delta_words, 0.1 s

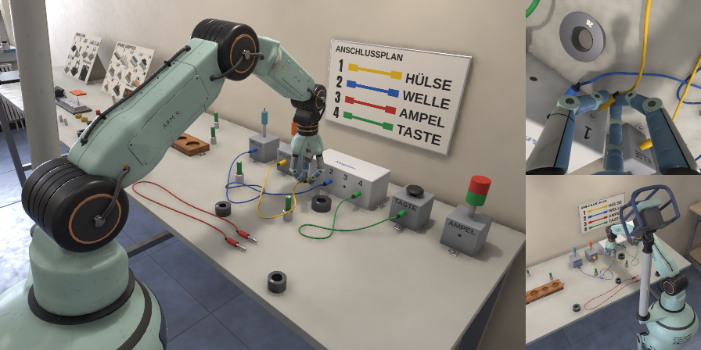R 131 522 990, 4 100 4, -84 1 54, 7, tips 0 -15 146, 7 7 144, -4 7 143. Base. Camera 574, 0 46 89, 100 0 0

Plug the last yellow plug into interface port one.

R right 4 down 1 away 4 close 2t500520489i481486485m515487487 B500500500
